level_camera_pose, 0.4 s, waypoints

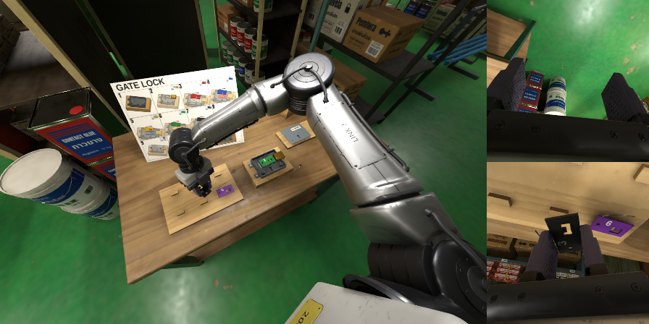R -137 499 212, 9 96 -25, 65 14 75, 31. L -328 138 -487, 0 100 0, -77 0 -64, 94. Base. Head -39 58. Camera 582, 0 85 53, 100 0 0
R466625303509596475565514575031 L418534128500600500423500436094 B500500500 E500500

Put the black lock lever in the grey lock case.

R485625313495598479598509519018
